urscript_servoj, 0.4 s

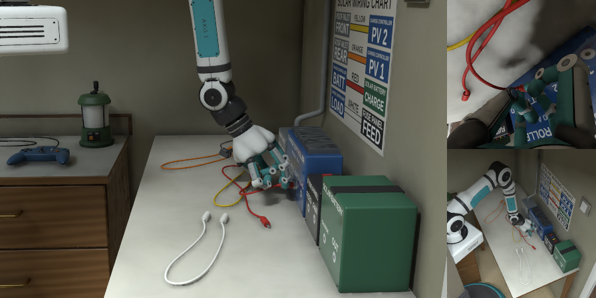R joints 4 67 106 38 -28 -8, 609 -113 47, 47 -33 -82, 67 -47 57, 22, tips 0 28 100, 26 -8 108, 10 7 144, -13 12 147, -25 -8 109. Torso joints 880. Base. Camera -28 -1052 456, 45 85 -28, 89 -46 0
servoj([0.0730, 1.1662, 1.8423, 0.6613, -0.4960, -0.1436])
rq_move(219)
set_thumb([0.000, 0.028, 0.100])
set_index([0.026, -0.008, 0.108])
set_middle([0.010, 0.007, 0.144])
set_ring([-0.013, 0.012, 0.147])
set_little([-0.025, -0.008, 0.109])
set_torso([0.880])
set_base([0.000, 0.000, 0.0000])

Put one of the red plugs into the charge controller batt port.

servoj([0.0776, 1.1685, 1.8248, 0.6708, -0.4854, -0.1604])
rq_move(246)
set_middle([0.000, 0.007, 0.141])
set_ring([0.000, 0.009, 0.142])
